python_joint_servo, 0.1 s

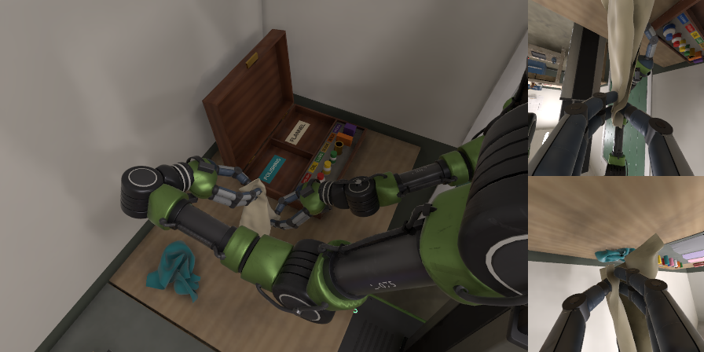R joints -38 -21 94 -73 -33 -25, 436 9 145, 58 63 -51, -74 67 0, 0, tips 0 -5 147, 12 6 149, -12 6 148. L joints 1 21 79 70 -109 164, 462 69 332, -76 -45 -48, 51 -86 -1, 0, tips 0 8 147, 12 -5 148, -12 -5 148. Torso joints 836. Base. Camera 190 446 983, 33 -52 -79, -87 -50 -3
right.servo_j([-0.668, -0.360, 1.640, -1.283, -0.583, -0.442])
right.gripper.move(0.000)
right.move_thumb(0.000, -0.005, 0.147)
right.move_index(0.012, 0.006, 0.149)
right.move_middle(-0.012, 0.006, 0.148)
left.servo_j([0.018, 0.365, 1.370, 1.226, -1.900, 2.860])
left.gripper.move(0.000)
left.move_thumb(0.000, 0.008, 0.147)
left.move_index(0.012, -0.005, 0.148)
left.move_middle(-0.012, -0.005, 0.148)
torso.move(0.836)
base.move(0.000, 0.000, 0.000)

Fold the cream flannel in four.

right.servo_j([-0.628, -0.372, 1.705, -1.128, -0.567, -0.665])
right.move_thumb(0.000, 0.007, 0.141)
right.move_index(0.012, -0.005, 0.144)
right.move_middle(-0.012, -0.002, 0.144)
left.servo_j([0.040, 0.352, 1.421, 1.198, -1.887, 2.870])
left.move_thumb(0.000, -0.003, 0.142)
left.move_index(0.012, 0.005, 0.144)
left.move_middle(-0.012, 0.005, 0.144)
